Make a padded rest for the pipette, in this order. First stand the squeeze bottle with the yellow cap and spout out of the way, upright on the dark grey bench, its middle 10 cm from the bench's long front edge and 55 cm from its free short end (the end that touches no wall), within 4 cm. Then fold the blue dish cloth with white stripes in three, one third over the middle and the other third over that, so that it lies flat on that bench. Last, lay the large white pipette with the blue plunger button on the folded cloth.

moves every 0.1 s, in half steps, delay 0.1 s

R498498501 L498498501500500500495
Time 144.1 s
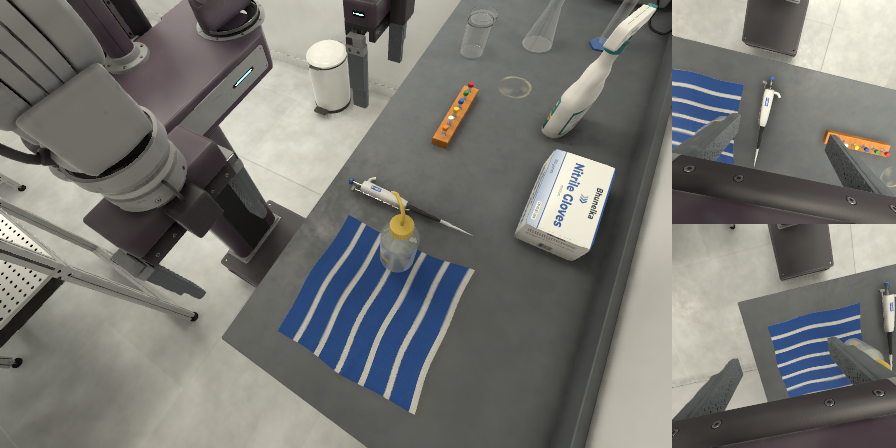C563 R462590287500600500551500586110e412502321 L511597366500600500551500586110e463504400

L500504484499506498500
L503512458496512495488
L506518431495520494500
L508522416492526494493
L509524407491528492500
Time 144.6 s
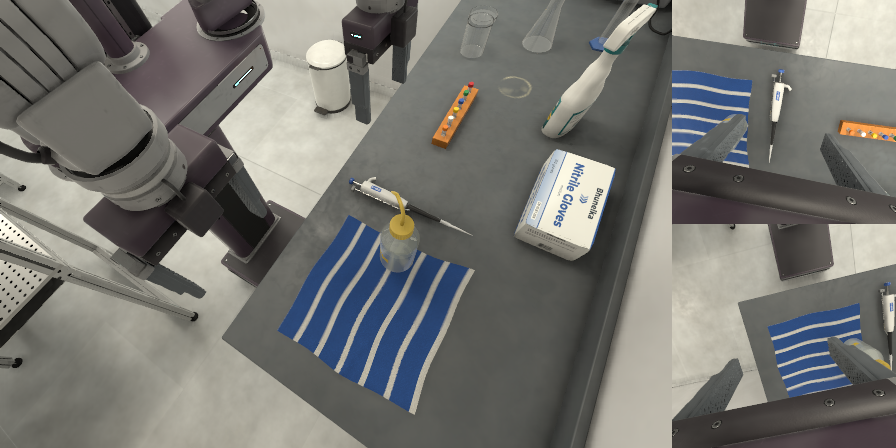C563 R462590287500600500551500586110e412502321 L513600352503600496562501578091e466508393

L509526407489528491493
L509524407489526491500
L509524407489526491494
L509524410489526491500
L508522416491526492497
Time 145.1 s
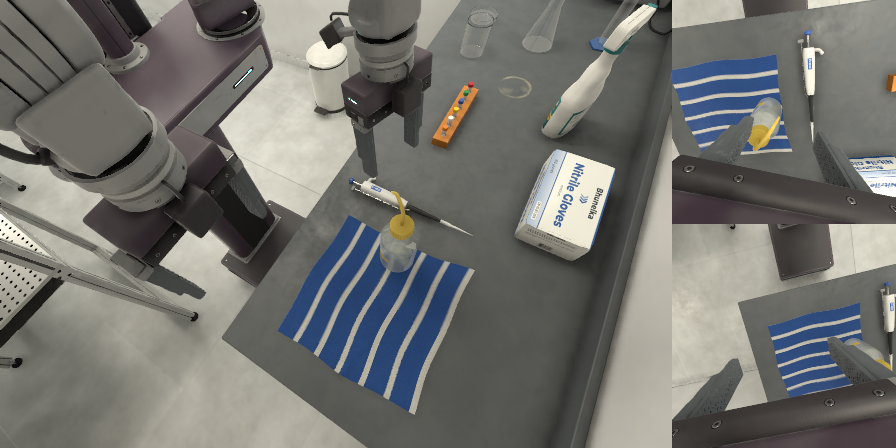C563 R462590287500600500551500586110e412502322 L516608327508599488580501561078e470517380

L506518428492522494500
L505514445492518494500
L502506466
L501500489496504498500
L500498500
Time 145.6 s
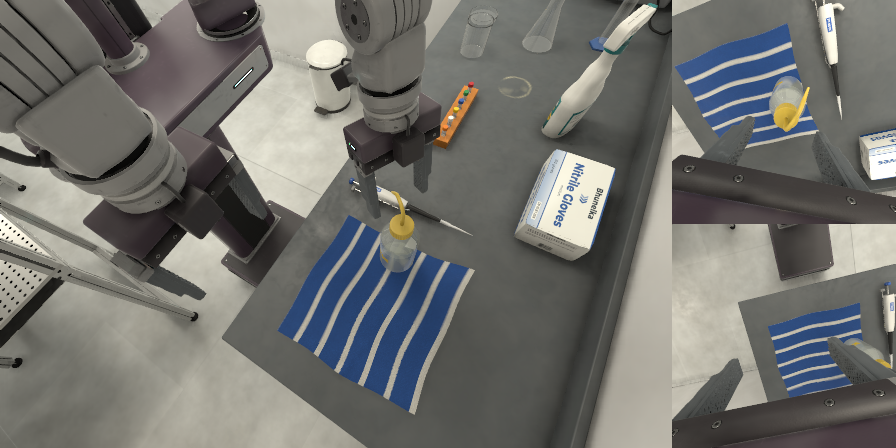C563 R462590286500600500551500586110e412502322 L517611314510598482587500549075e472524374

hold
hold
hold
hold
L498496504
hold
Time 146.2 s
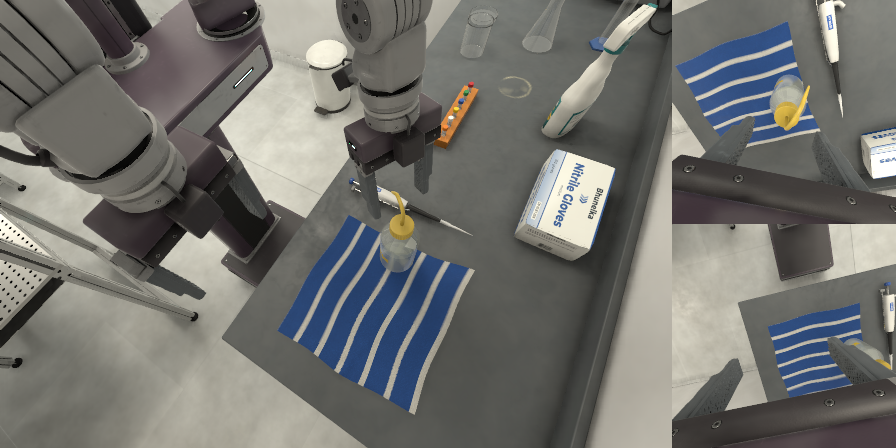C563 R462590286500600500551500586110e412502322 L517611314510598482587500549075e472524374

hold
L500504503500500500494
L501530502
L503558500502500499493
L505566496502500499493
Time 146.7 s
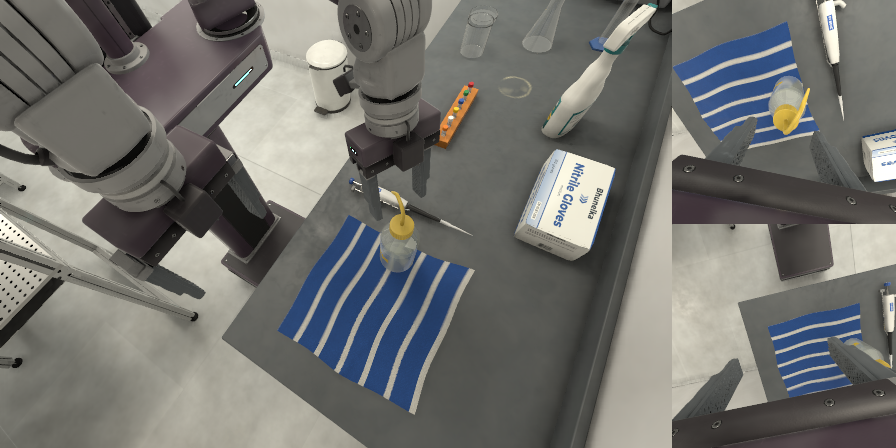C563 R462590287500600500551500586110e412502322 L517617314510598482587500549068e473527373

L505562493
L505550493497500500493
L503540495
L502522499
hold
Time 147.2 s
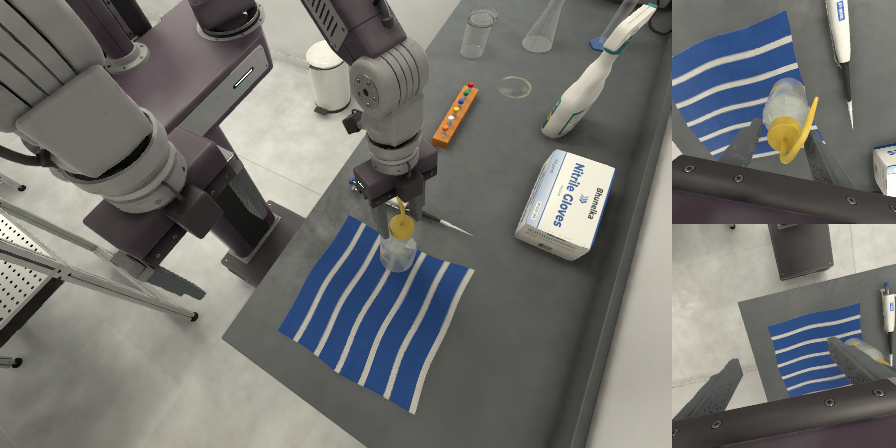C563 R462590286500600500551500586110e412502322 L519630312510598482587500549055e476534369

hold
L498498501500500500493
L498498501
L498498501500500500493
hold
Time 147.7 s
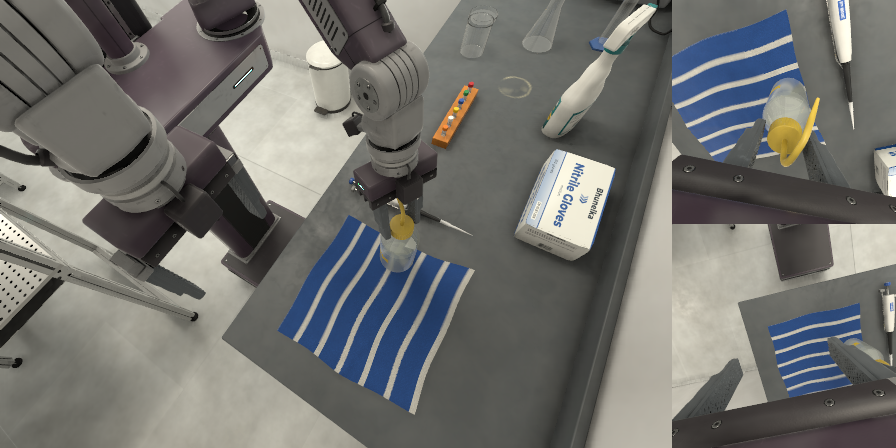C563 R462590286500600500551500586110e412502322 L519630312510598482587500549042e476535369

L497498503500500500493
hold
L498494501
L498478501
L500460503
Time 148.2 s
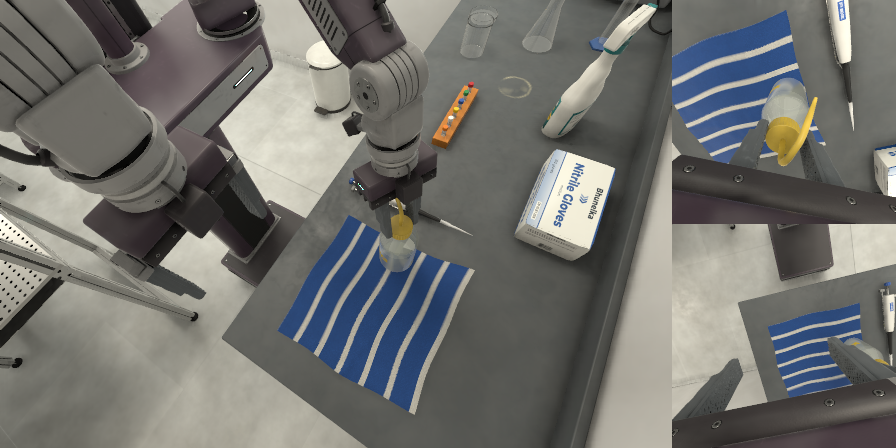C563 R462590286500600500551500586110e412502322 L519629312510598482587500549042e476534369

L500450503
L498450504
L497466503
hold
hold
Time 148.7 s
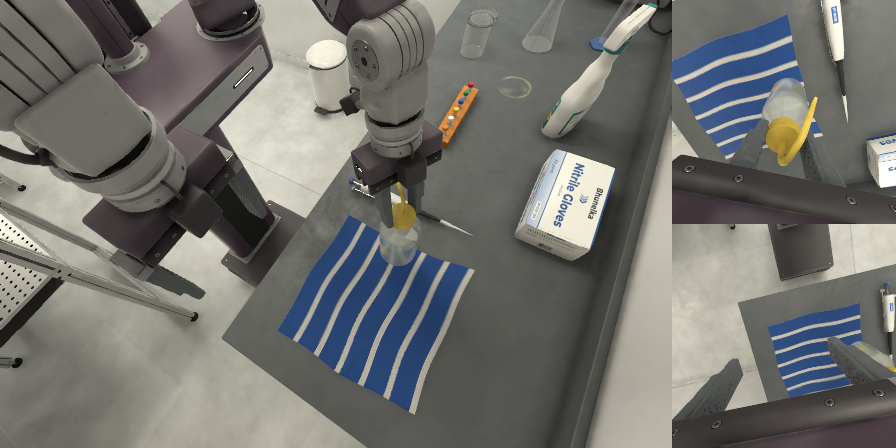C563 R462590287500600500551500586110e412502322 L519620312510598482587500549042e474530371

hold
L501494534
L500492569
L498492595
L496492607
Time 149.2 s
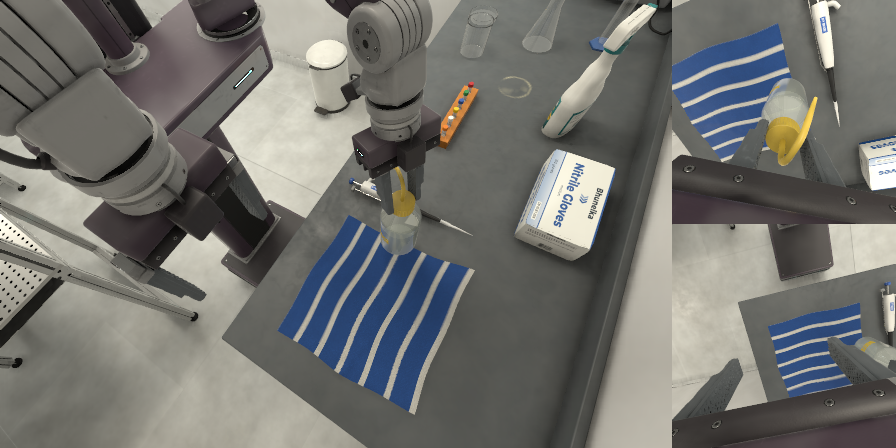C563 R462590286500600500551500586110e412502322 L519620321510598481587500549042e474525375

L496492610
L497492609
L499492608
L499492608
L499494608
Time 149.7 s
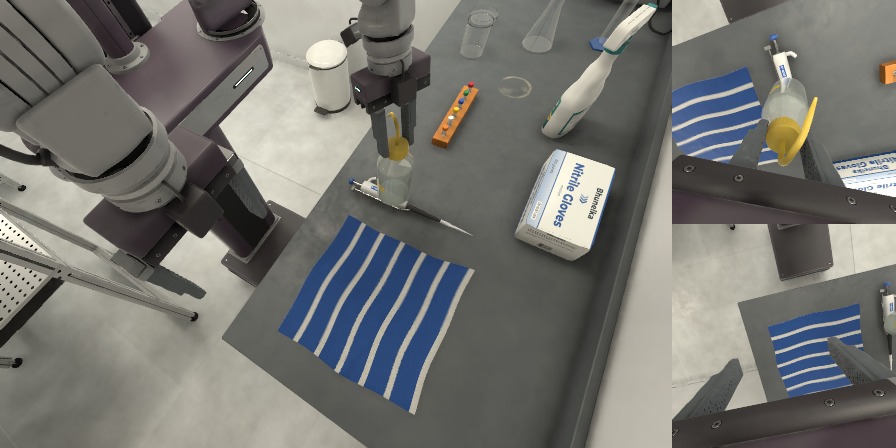C563 R462590287500600500551500586110e412502321 L519618353510598481587500549042e472510394

L499496608
L498508600
L499524586
L498540552
L499548520
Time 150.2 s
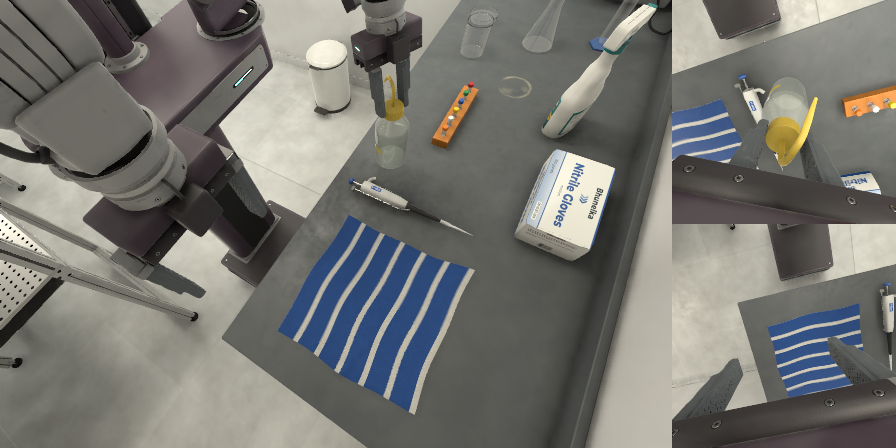C563 R462590287500600500551500586110e412502321 L519623376510598481587500549042e473508404

L497542503
L497530500500500500526
L496514501
hold
hold
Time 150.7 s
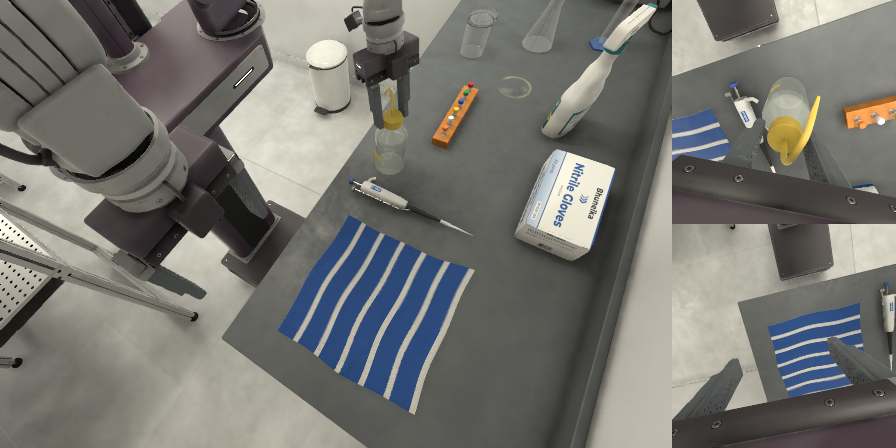C563 R462590287500600500551500586110e412502321 L519630376510598482587500549065e478511402

hold
hold
hold
hold
L497498500
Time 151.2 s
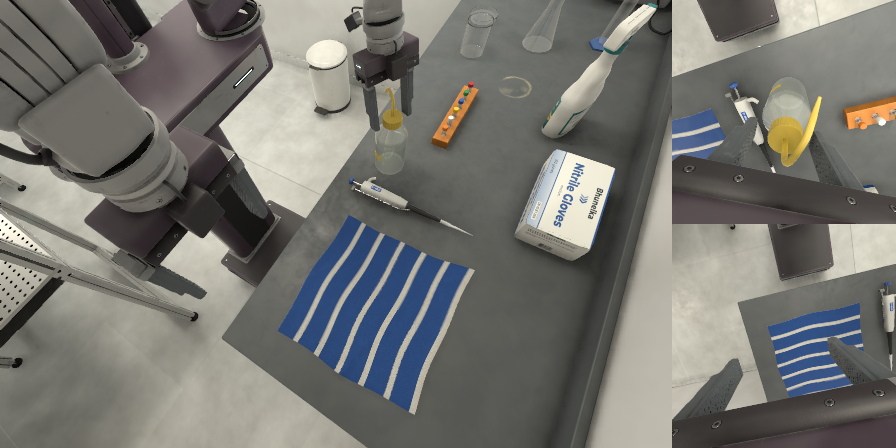C563 R462590287500600500551500586110e412502321 L519631376510598482587500549068e478512402

hold
L497498500
hold
hold
R497516500501508502495 L495466507
R496532498504518502487 L489432512
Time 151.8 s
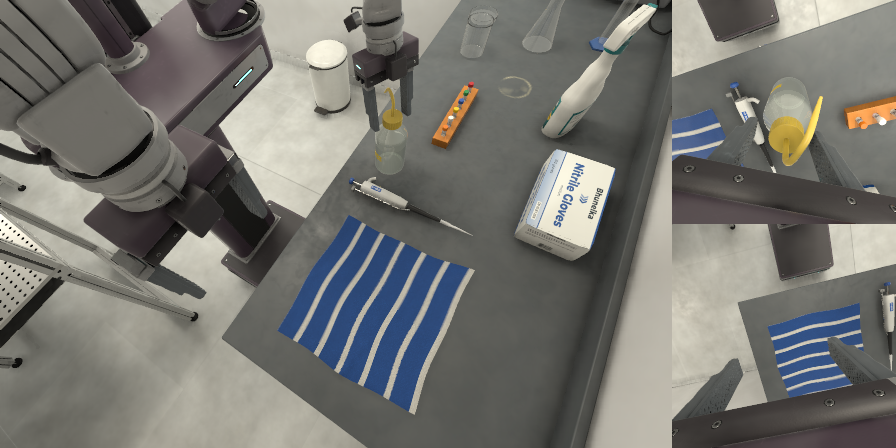C563 R462590287500600500551500586110e413502321 L518630376510598482587500549068e476510403

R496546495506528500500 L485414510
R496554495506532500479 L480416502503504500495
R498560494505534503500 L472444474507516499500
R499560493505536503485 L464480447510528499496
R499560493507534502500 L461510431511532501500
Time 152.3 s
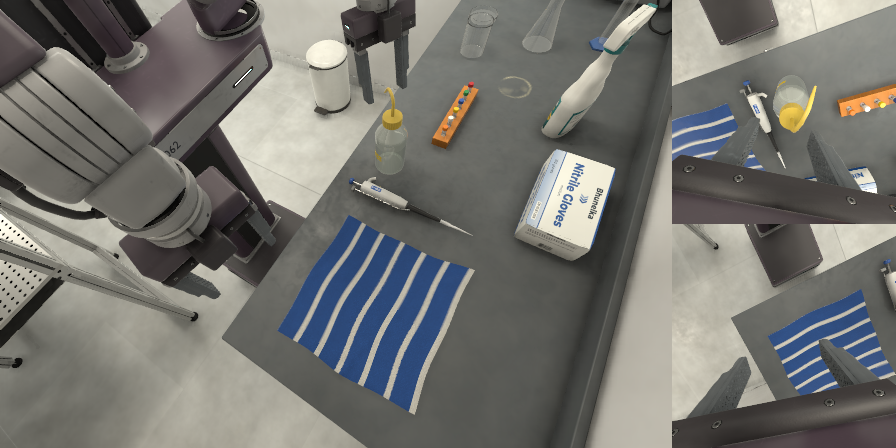C563 R461604285498600506573497568081e419507314 L513612374510598484591498542058e464503404

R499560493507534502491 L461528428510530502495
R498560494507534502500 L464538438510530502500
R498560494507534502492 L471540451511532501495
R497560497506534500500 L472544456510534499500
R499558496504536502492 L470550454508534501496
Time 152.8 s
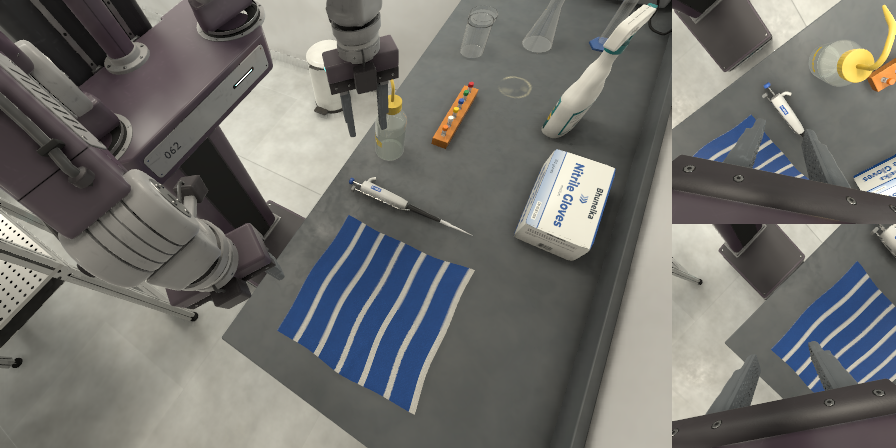C563 R462622283498599514591496541064e425515306 L505621357506600494599495514049e467509391

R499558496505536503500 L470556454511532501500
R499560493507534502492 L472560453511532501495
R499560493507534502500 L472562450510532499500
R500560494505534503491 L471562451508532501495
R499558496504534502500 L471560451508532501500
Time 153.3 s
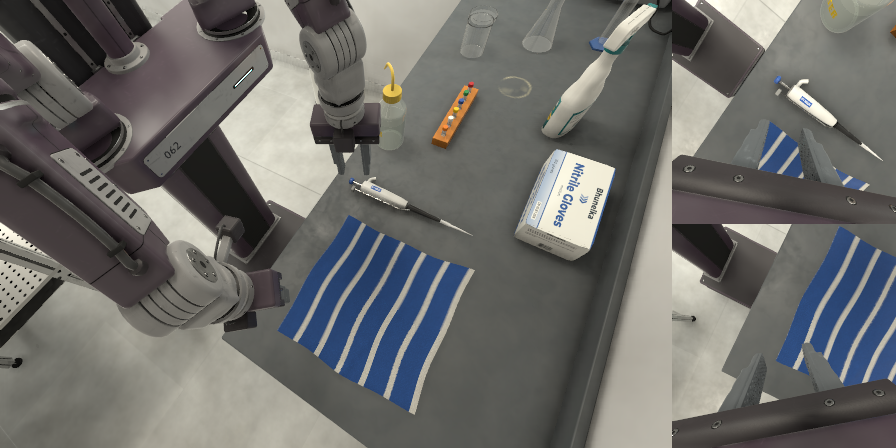C563 R461638281501598520600497509039e430526297 L497637344505600503598496483034e469522374

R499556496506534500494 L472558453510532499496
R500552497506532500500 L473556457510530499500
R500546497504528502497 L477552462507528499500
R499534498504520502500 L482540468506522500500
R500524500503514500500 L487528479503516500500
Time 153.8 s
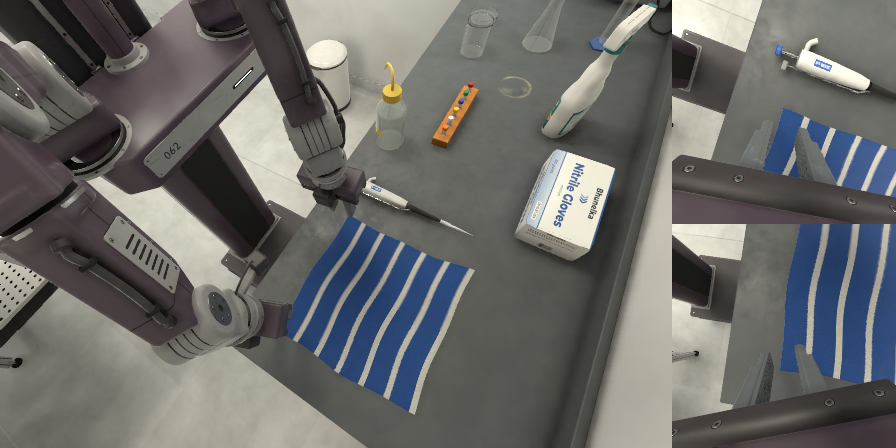C563 R462653280505597525598500480030e432536291 L490652332506599512590499456031e466538361

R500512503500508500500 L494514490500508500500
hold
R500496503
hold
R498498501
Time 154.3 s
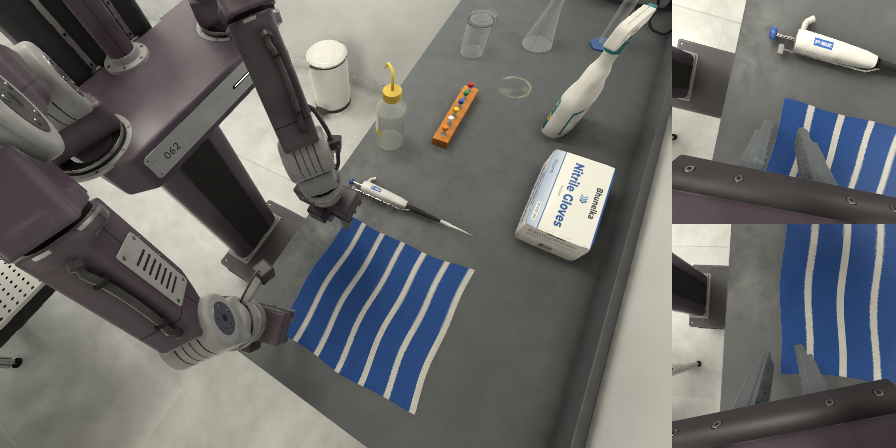C563 R462655279506597525597500476030e432537290 L489655329507599512588500452031e466540359

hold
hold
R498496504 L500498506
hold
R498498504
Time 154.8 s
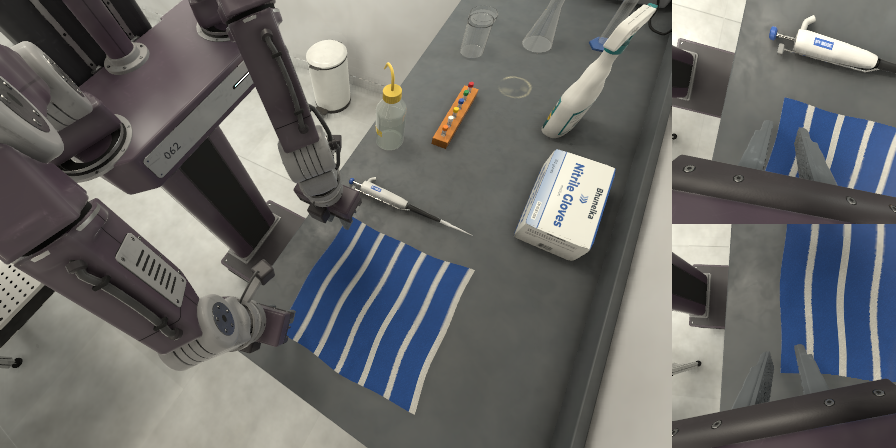C563 R462655279506597525597500476030e432537290 L489655329507599512588500452031e466540359

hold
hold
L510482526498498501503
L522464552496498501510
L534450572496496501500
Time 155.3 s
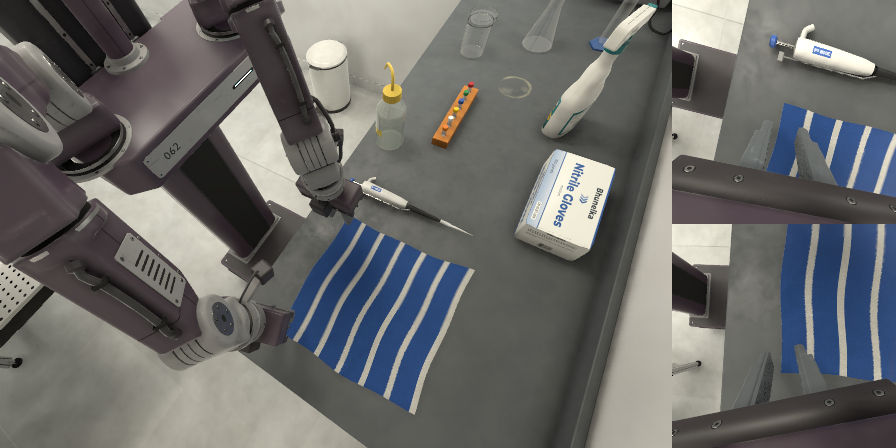C563 R461655279506597525597500476030e432537290 L492652334506599511588500453041e467535363

L539444583497494503506
L540440588497494503500
L538438589497494503507
L538438589497494503500
L540440588497494503506
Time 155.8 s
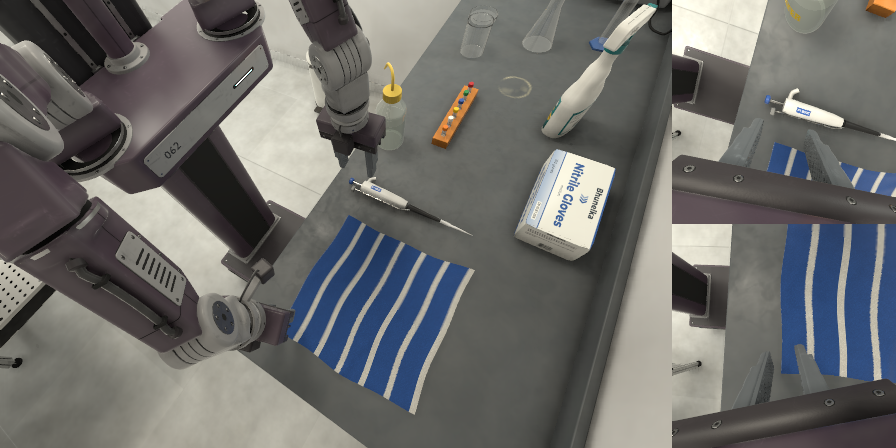C563 R461655280506597525597500476030e432537290 L502636357503600506590500457054e472518382

L540440588497494503500
L540440588498494501507
L540440588498494501500
L538440586497496503506
L536442583497496503500
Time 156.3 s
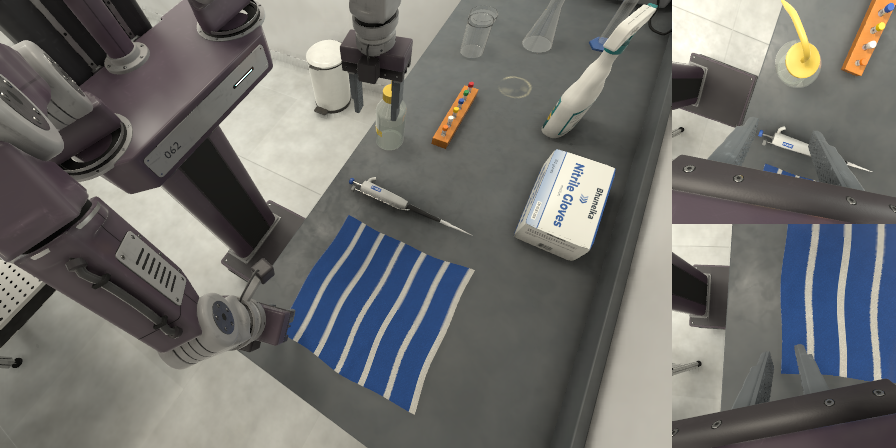C563 R462655280506597525597500476030e432537290 L512622377501600502592500462073e472509397

L533446577498496501500
L527458561500496500500
R498498501 L519470542500496500500
L511484522
L504494507500500500503
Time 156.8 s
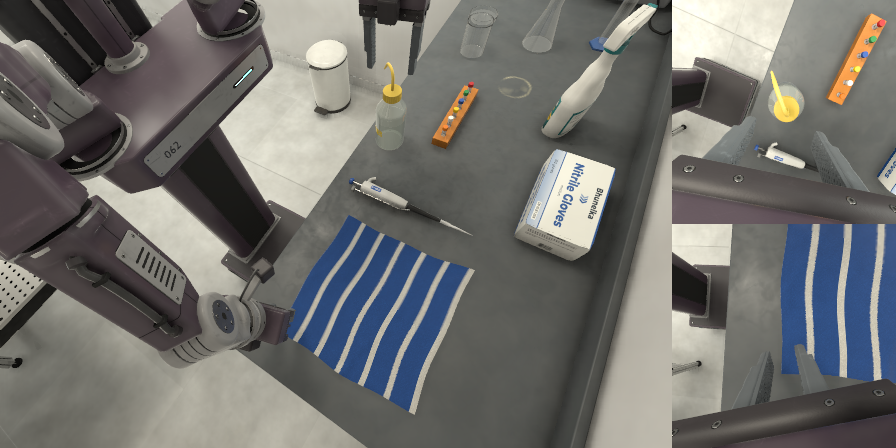C563 R462655280506597525597500476030e432537290 L519611393500600499594500465073e470505409

hold
hold
hold
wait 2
L498530501500500500493
L498560501
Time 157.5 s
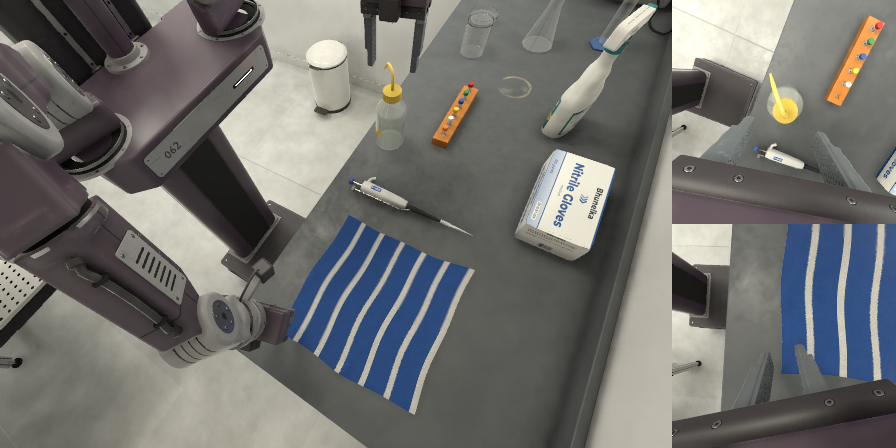C563 R461655280506597525597500476030e432537290 L520611393500600499594500465076e471506408

L498568501
L498562501502500499493
L498554501
L497542500500500500492
L496522501
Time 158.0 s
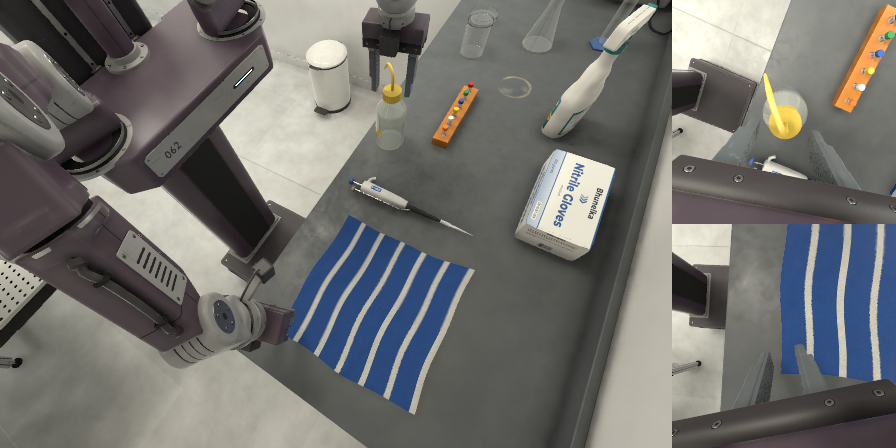C563 R462655280506597525597500476030e432537290 L520627393500600500594500465062e479511406

hold
hold
L498498501499500498493
hold
L498498501500500500493
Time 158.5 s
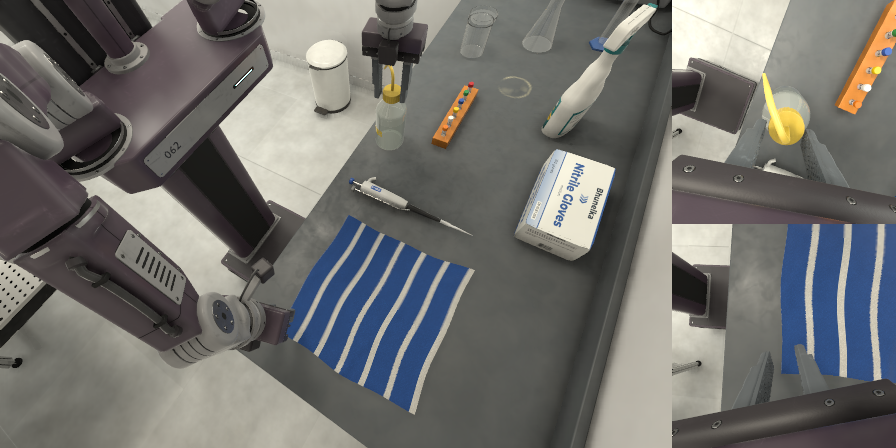C563 R461655280506597525597500476030e432537290 L519630393500600500594500465047e480513405

hold
L498498501500500500493
hold
L498494501
L498478501500500500504
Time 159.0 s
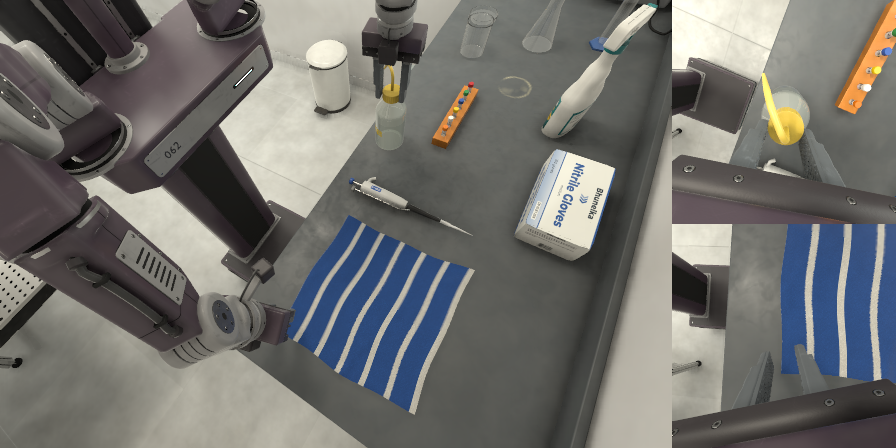C563 R462655280506597525597500476030e432537290 L519630393500600500594500465041e480513405

L498460501
L498452501
L498452501
L498468501
L498486501
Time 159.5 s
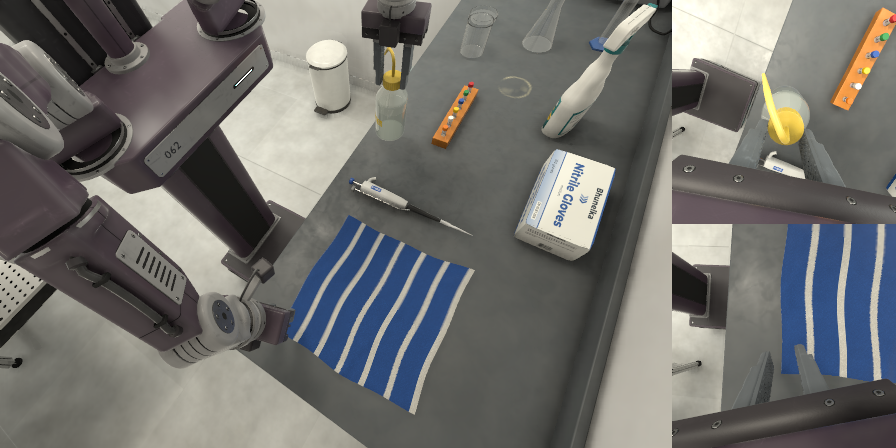C563 R461655280506597525597500476030e432537290 L519620393500600500594500465042e475508407

hold
hold
hold
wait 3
L497496500
hold
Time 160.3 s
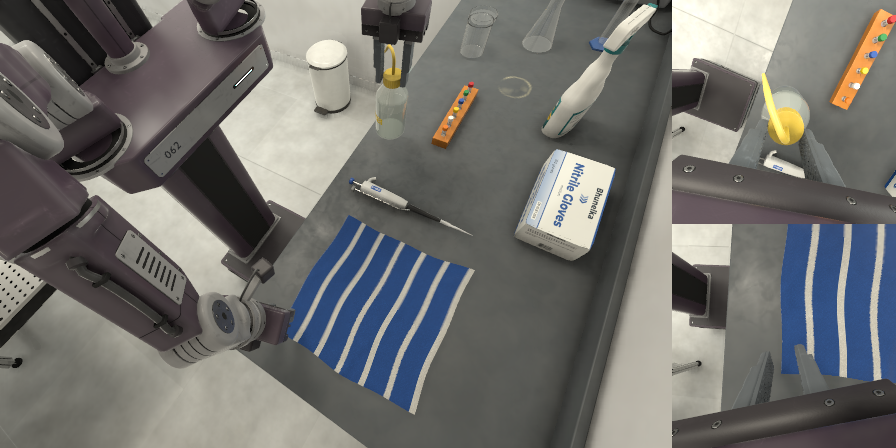C563 R462655280506597525597500476030e432537290 L519620393500600500594500465042e475508407

hold
hold
L496496490502486499500
L497492476502474499500
L497490466500468500500
L498492464499464498500
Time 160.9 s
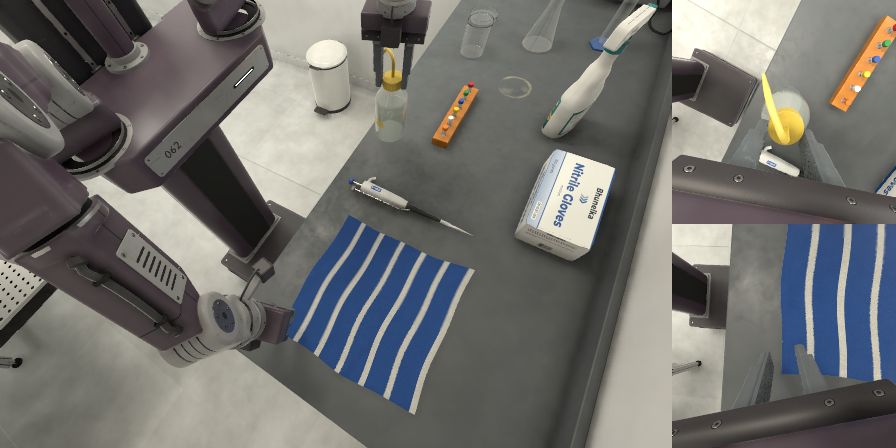C563 R462655280506597525597500476030e432537290 L519619389500600501598500480042e474508405

L498494464499462498500
L498494467500462500500
L498502470500464500500
L499512472499470498500
L498534480499482498500
